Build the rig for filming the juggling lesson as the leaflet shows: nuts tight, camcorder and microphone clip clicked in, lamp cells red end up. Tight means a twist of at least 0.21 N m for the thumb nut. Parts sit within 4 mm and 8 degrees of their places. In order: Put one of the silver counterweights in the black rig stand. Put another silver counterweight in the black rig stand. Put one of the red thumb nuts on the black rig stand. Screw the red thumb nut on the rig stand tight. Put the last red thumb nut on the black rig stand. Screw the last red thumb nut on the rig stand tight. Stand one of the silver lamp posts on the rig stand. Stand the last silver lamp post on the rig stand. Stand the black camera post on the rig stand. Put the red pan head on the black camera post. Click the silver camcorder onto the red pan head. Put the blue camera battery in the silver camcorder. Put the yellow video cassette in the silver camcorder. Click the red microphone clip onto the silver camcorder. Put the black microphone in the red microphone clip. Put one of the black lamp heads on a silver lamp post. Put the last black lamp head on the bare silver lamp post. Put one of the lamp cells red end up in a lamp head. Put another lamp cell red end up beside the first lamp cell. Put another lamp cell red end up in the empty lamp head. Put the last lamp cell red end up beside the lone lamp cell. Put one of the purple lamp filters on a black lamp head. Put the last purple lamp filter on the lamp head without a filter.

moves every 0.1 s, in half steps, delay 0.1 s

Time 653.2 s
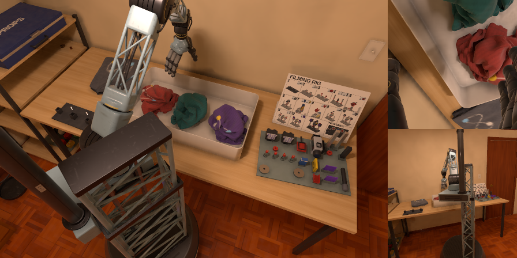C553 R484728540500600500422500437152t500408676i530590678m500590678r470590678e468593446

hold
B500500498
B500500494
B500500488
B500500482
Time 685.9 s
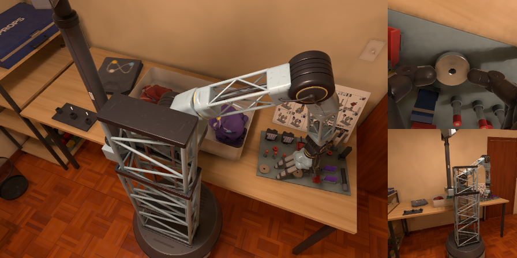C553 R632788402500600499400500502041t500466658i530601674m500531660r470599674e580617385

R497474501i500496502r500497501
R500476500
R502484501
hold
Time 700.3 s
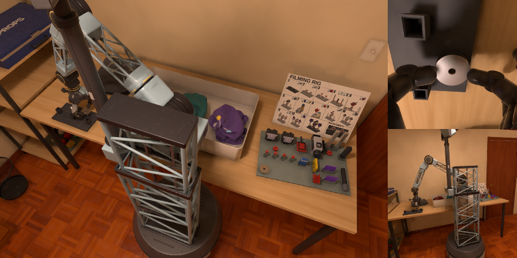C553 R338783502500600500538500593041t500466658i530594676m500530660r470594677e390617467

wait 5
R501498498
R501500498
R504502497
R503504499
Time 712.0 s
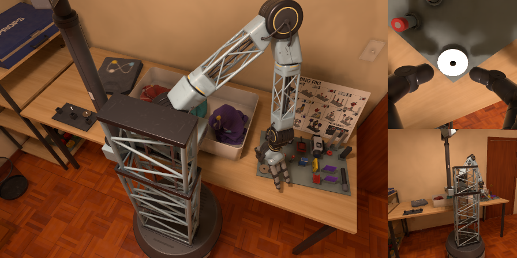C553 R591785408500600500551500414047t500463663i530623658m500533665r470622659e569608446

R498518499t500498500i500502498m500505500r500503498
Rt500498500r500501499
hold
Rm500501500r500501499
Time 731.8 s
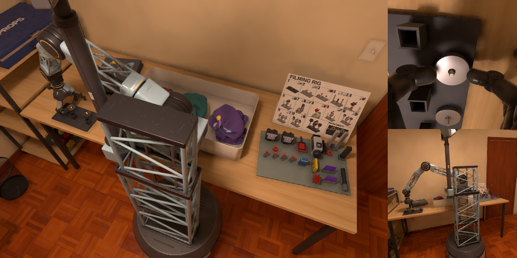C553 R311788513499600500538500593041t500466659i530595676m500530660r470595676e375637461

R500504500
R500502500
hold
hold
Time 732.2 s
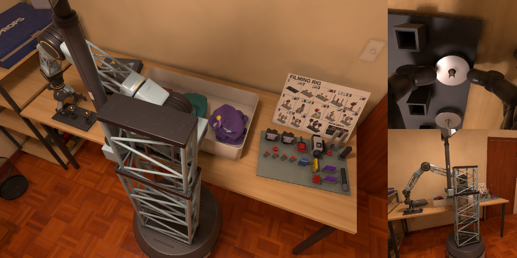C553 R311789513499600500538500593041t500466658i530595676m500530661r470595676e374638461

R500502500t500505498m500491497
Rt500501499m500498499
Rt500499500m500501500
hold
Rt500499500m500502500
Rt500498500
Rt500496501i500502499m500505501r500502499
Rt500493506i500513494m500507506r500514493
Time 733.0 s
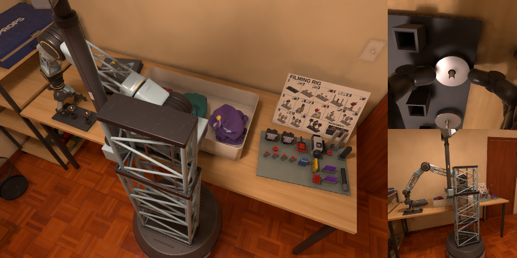C553 R311790514499600500538500593043t500465658i530595676m500532660r470595676e374638461

Ri500520489m500507507r500520489
Rt500497505m500504505r500519488
Ri500515489r500514490
Ri500511491r500510492
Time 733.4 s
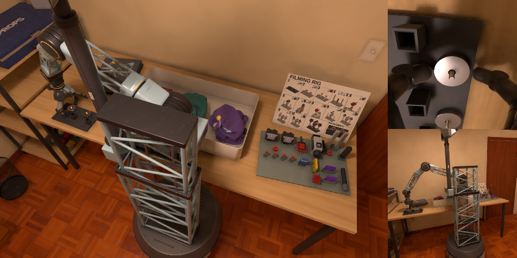C553 R311790514499600500538500593058t500459664i530612667m500540667r470613666e374638461

Ri500509493r500507494
R501498498t500500498
R501494498t500499499
R499490497t500499500r500501499
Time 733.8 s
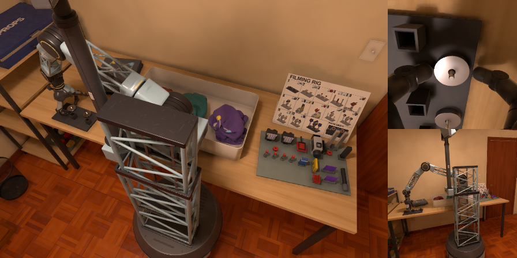C553 R311789514499600500538500593057t500459665i530624657m500540667r470623658e374638461

R498486499r500501499
R498482499
R500478500
R502476501
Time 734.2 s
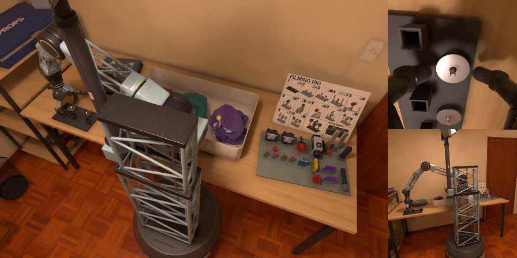C553 R311787513499600500538500593058t500458665i530624657m500540667r470624657e375636460

R503478504
R501486503
hold
hold
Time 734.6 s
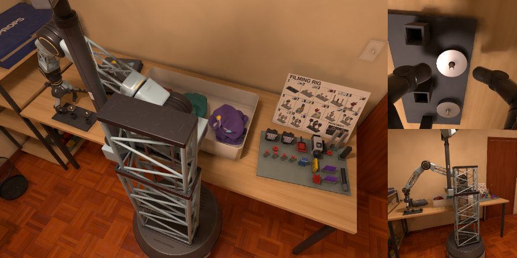C553 R311783514499600501538500593058t500458665i530624657m500540667r470625657e376634460

R500488500t500501499m500499499
R499472497t500505494m500495494
R499452497t500505493m500495493
R504438497m500495495
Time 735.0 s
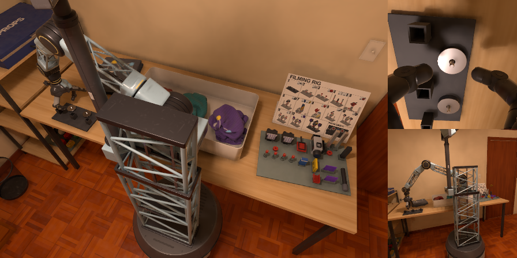C553 R311779513499600500538500593052t500461662i530624657m500536664r470625657e376632459

R510416503500498500500m500496498
R522400506498496499500t500501499m500496499
R544386510498488499500t500501500
R571384514498480499500t500502501
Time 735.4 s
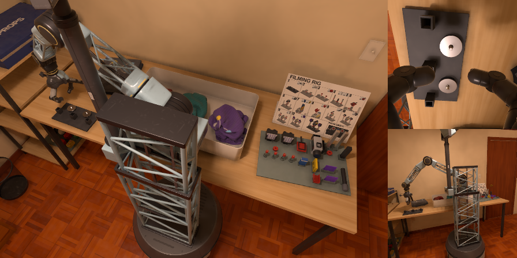C553 R314762514499600500536500593044t500464657i530624657m500531660r470625657e382621457

R609400519501474498500t500499503
R644426524501472498500t500501501i500498502m500496499r500498502
R672456529499470497500t500499500i500500499m500500501r500501500
R691478532498468499500t500503499i500500499m500501500
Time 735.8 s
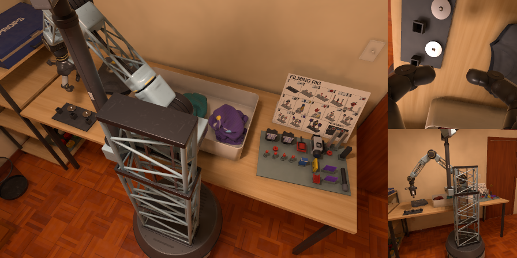C553 R337743518499600501518499598041t500465659i530624658m500529660r470624657e399601457

R699492533498468499500t500502499i500499500m500497499r500498501e605438526
R698496531499468497500t500499500i500502499m500501500r500499500
R685498531499470497500t500501500
R673502532499472497500r500503497
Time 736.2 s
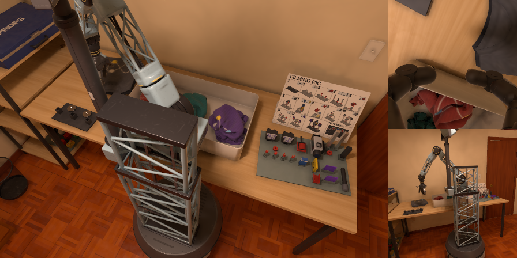C553 R377741524499600501495499600040t500465658i530625656m500529660r470620661e421587461

R666506533499474497500t500502500r500503497
R659506529499476497500r500503497
R653506527498476499500r500503497
R648504520498476499500r500503497
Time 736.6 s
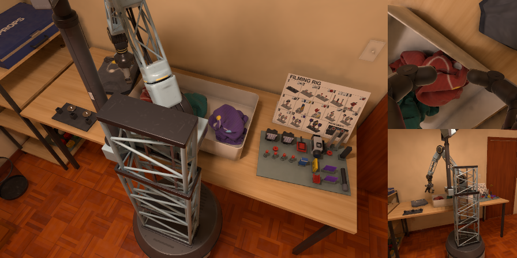C553 R411742530499600500476499597040t500467658i530625657m500530660r470618663e440581467

R645502512499476497500
R640500503501476498500
R640500498501478498500
R640502494498478499500r500506495e567488499
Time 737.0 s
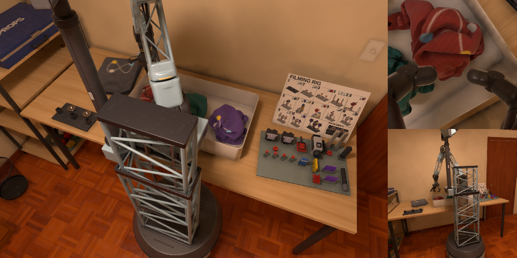C553 R440743532499600500459499591040t500467658i530625657m500530660r470616665e457578470

R638500490498478499500
R633498486501478498500
R631496485501480498500r500505496
R629494480501480498500r500505496e558490486
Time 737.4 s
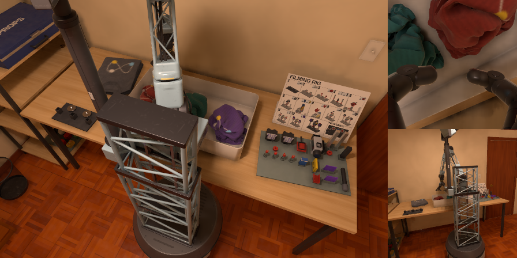C553 R468743530499600500445499583040t500467658i530625657m500530660r470618663e472576469

R625496475499480497500r500505496
R622496467498478499500r500504496
R620498462498480499500
R619496459501480498500r500503497
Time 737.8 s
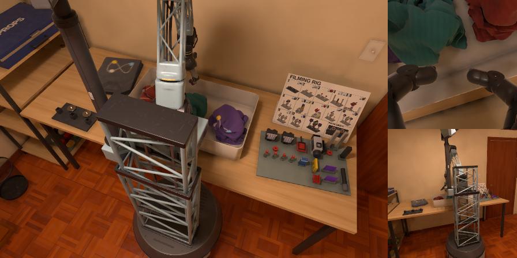C553 R494742524499600500433500574040t500467658i530625657m500530660r470622659e485574466

R616498456501480498500
R615498453501480498500r500505496
R615498451498480499500
R612496447498480499500r500502498
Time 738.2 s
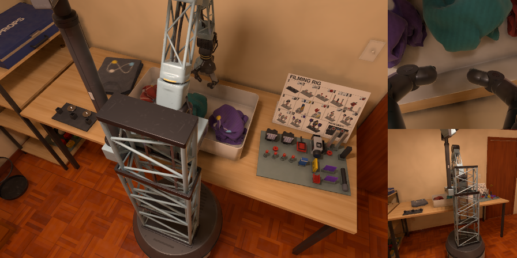C553 R518742515499600500423499563040t500467658i530625657m500530660r470624658e498573460

R612494447498480499500
R613498445501480498500
R614502443501480498500
R614504442499478497500e550506475
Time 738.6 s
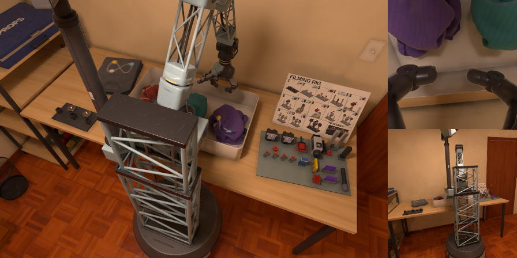C553 R541741504499600500414499551040t500467658i530625657m500530660r470625657e510572453

R614502442499478497500
R613500441498478499500
R613500434500480500500
R614502428501480498500
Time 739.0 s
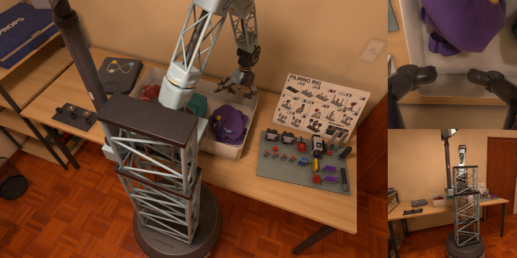C553 R564741491499600500407499536040t500467658i530625657m500530660r470625657e521574447

R615506422499482497500
R616506411499486497500
R618508397e555518455
R613510379
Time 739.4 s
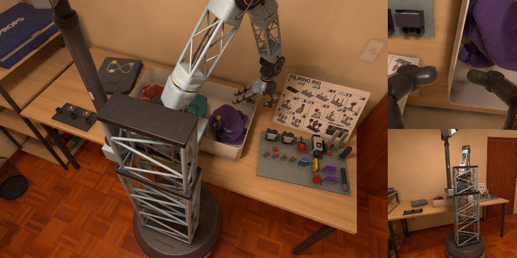C553 R588742474499600500403499525040t500467658i530625657m500530660r470625657e534577438

R601516367
R586528366498500499500
R565562387
R543596419
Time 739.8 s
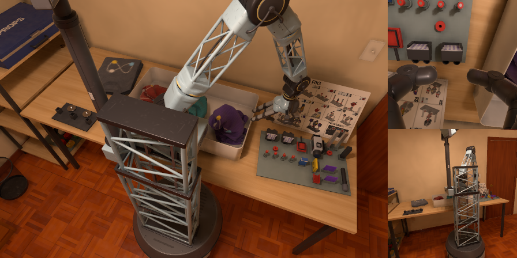C553 R608747447499600500403499525040t500467658i530625657m500530660r470625657e546582425

R521612457
R503604484
R494588499
R495570502
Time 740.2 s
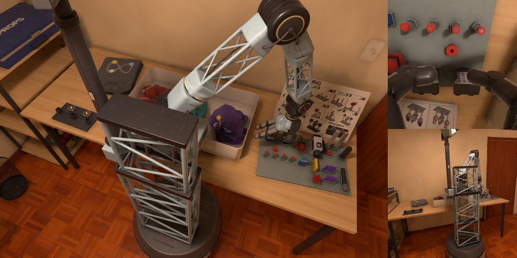C553 R612768439499600500403499525040t500467658i530625657m500530660r470625657e562594422

R497550501e531532519
R498534499
R499516502501500498500
hold
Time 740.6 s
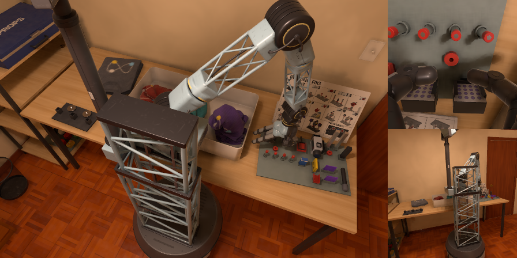C553 R611778439499600499403500525040t500467658i530625657m500530660r470625657e570601425

R500498500
hold
R500502500
R502514501t500503499i500499501m500497499r500498501
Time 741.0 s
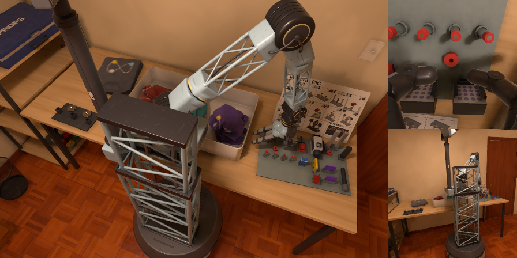C553 R612778439500600500403500525040t500467658i530625657m500530660r470625657e570602425

R501526503t500502500m500499500r500499500
R501532503t500502499m500497499r500499501
R502534501t500500501m500500501r500502499
R502534501t500500501i500500499
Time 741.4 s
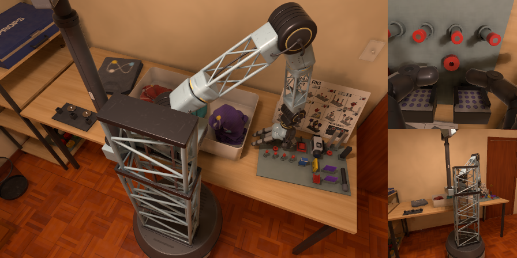C553 R612783439500600500403500525036t500469658i530624657m500528660r470624657e573605426

R500532500t500500501m500501500
R500526500t500500499i500502498
R500516500
R499508502
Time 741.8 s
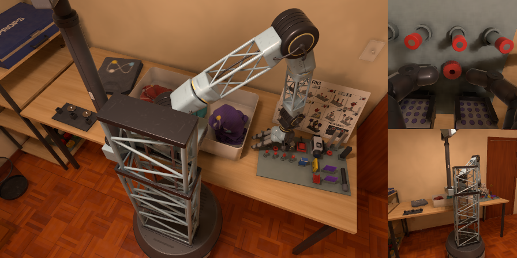C553 R612789439500600500403500525037t500469658i530621660m500529660r470625657e577610427

hold
hold
hold
hold
R500502500
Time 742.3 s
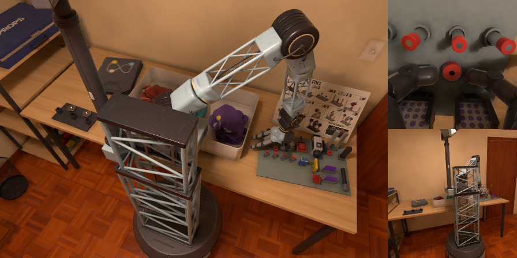C553 R612790439500600500403500525037t500469657i530623659m500529660r470625657e577611428

R500504500
R499506502
R499506502
R499506502
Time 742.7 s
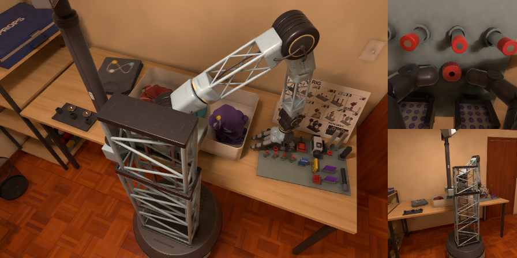C553 R612791440500600500403500525037t500469657i530623659m500529660r470625657e578612428

R500506500
R500506500
hold
hold
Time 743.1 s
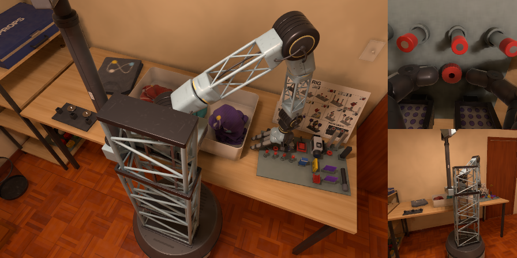C553 R612792440500600500403500525037t500469657i530623659m500529660r470625657e578613428

hold
Rt500502500i500502498m500498500
Rt500505500m500495500
hold
Ri500502498m500495500
Rt500503500m500495500
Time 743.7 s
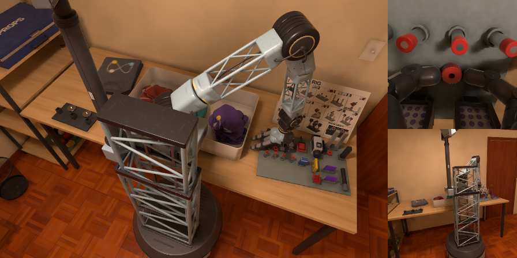C553 R612792440500600500403500525029t500473657i530622659m500525660r470625657e579613428

Rm500495500
Rt500498500m500499500
Rt500500499i500502498m500498498r500498501
Rt500502498i500497502m500495497r500494505
Rt500503499i500493505r500493506
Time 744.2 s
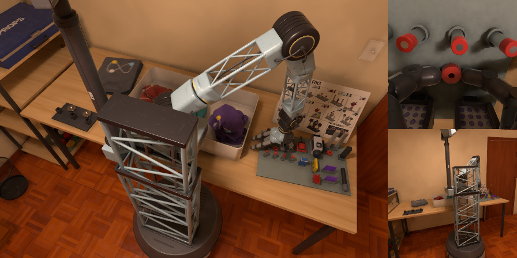C553 R612792440500600500403500525026t500473658i530621660m500522660r470624658e579613428

Rt500504499i500493506m500495499r500492506
Ri500496503r500492506
Ri500498501r500492506
Ri500498502m500494498r500492505
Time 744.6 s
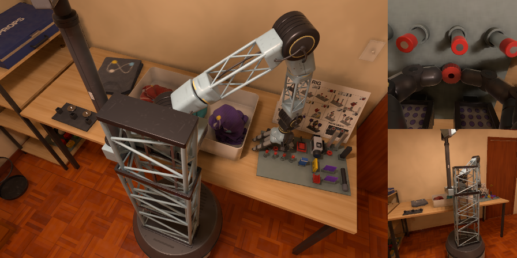C553 R612792440500600500403500525024t500474657i530611668m500521660r470614665e579613428

Rt500504499i500496502r500492505
Rr500492505
Ri500499501r500492505
hold
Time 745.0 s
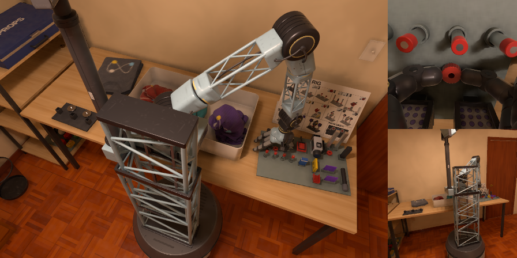C553 R612792440500600500403500525023t500474657i530605672m500521660r470605671e579613428

R500498500
R500496500
R499494502
R499490502
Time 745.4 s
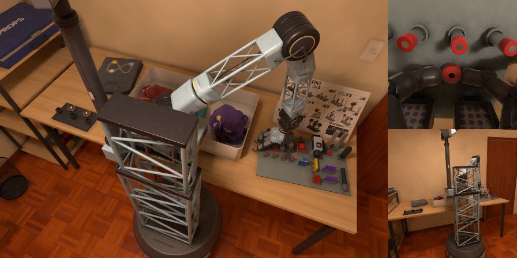C553 R612792440499600500403500525023t500474657i530606672m500521660r470601674e578612428

R500484500
R501480498
R501478498
R500476500e484480501
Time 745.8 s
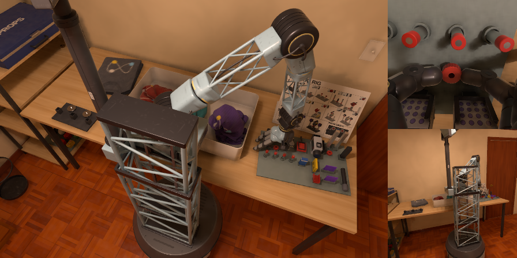C553 R612789440500600500403500525023t500474657i530606672m500521660r470599675e577610427

R499472502
R499466502
R500464500
R498468499
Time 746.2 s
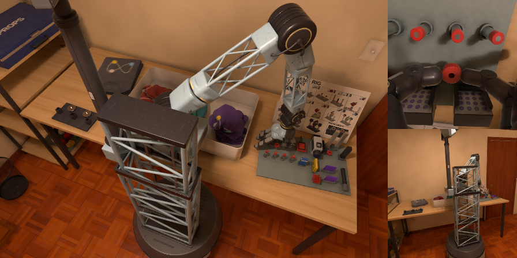C553 R612783440500600500403500525023t500474657i530606672m500521660r470599675e573606427

R500480500
R500492500
hold
hold
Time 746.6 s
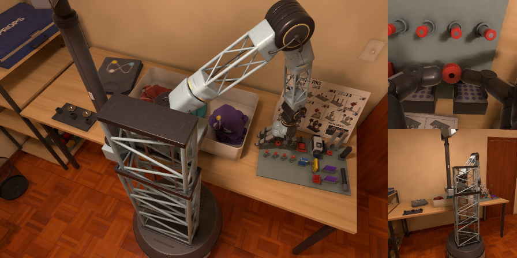C553 R612779440500600500403500525023t500474657i530606672m500521660r470599675e570602426

R500490500
R502478501
R502460501
R499444502
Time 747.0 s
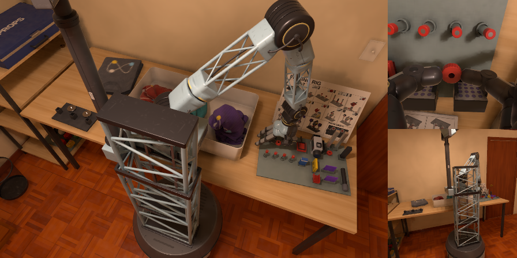C553 R612777440500600500403500525023t500474657i530606672m500521660r470599675e569601426

R495426506
R486412515
R474400536e419434508
R460396561500502500500
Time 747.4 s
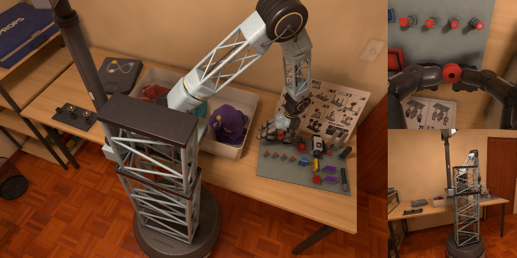C553 R611762441500600500403500525023t500474657i530606672m500521660r470599675e559591423

R443420590499510502500
R431452611499518502500
R422476618499522502500
R411484612499524502500
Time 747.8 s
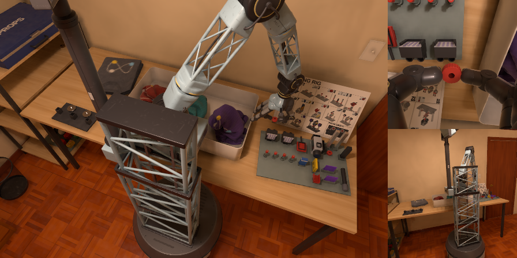C553 R601746458500600500405501531023t500474657i530606672m500521660r470599675e542580431

R402486602502526501500
R399494591502524501500
R395502581502524501500
R391504574499524502500
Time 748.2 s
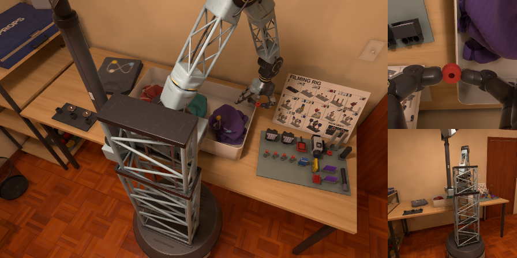C553 R582743479500600500412501548023t500474657i530606672m500521660r470599675e531577442

R393502571499524502500
R396500570502524501500
R398500564502522501500
R393500557501522503500
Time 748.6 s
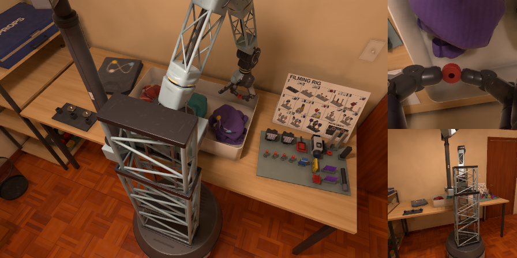C553 R560744494500600499422501563023t500474657i530606672m500521660r470599675e519575452

R392500555499522502500
R390502549500522500500
R389502547502520501500
R388504544502520501500e456498519
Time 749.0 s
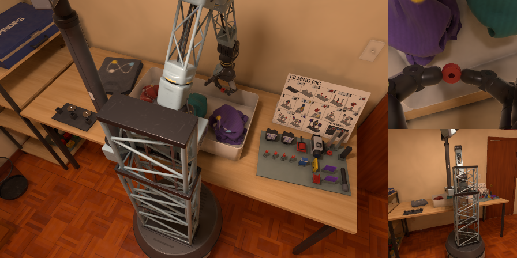C553 R538744506500600499433501574023t500474657i530606672m500521660r470599675e507574458

R388502544501520503500e469500514
R386502543499522502500e478502514
R386498543499522502500e481502513
R385498540502522501500
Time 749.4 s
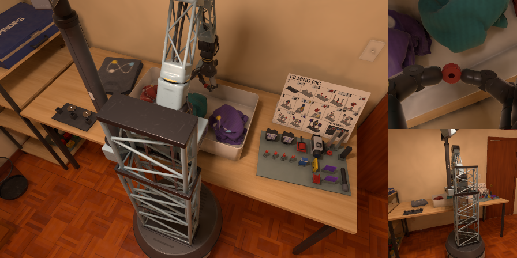C553 R515745515500600499445501584023t500474657i530606672m500521660r470599675e499574462

R384498538502522501500
R382498534501522503500
R382498530501522503500
R383498526501522503500
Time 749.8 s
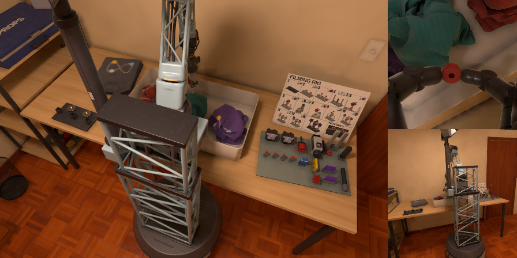C553 R491744523500600500459501591023t500474657i530606672m500521660r470599675e489574466

R381500523500522500500
R379500517500524500500
R377500508501524503500
R376500500501524503500
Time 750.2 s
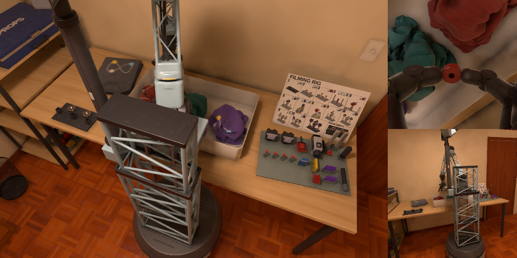C553 R466744528501600499475501597023t500475657i530606672m500521660r470599675e475576470

R374502495501524503500
R372504490500522500500
R372502485500522500500
R370498480501522503500
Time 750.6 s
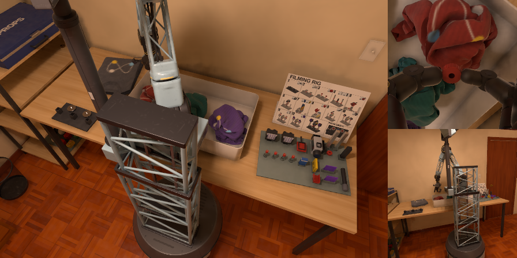C553 R440745527500600500492500600023t500475657i530606672m500521660r470599675e460577470

R370496475501522503500
R369496473502522501500
R365500467500524500500
R364504464499526502500
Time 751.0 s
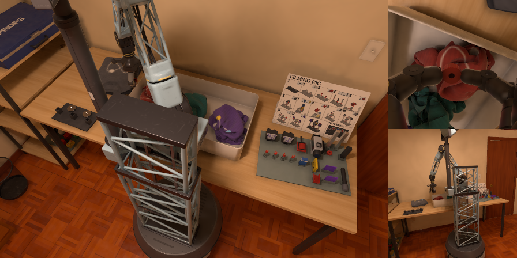C553 R413744523500600500508500600023t500475657i530606672m500521660r470599675e445579467

R362504459499526502500
R361506456499526502500
R354504452502524501500
R345500448502520501500
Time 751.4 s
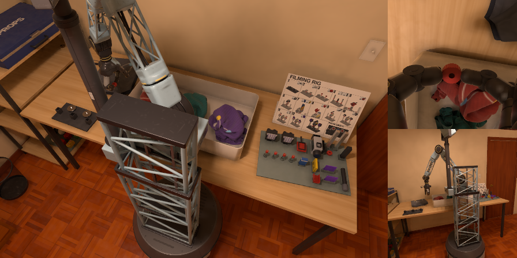C553 R385745515500600500527500596023t500475657i530606672m500521660r470599675e429583462

R342500445501514503500
R351514446
R376538454
R416570467
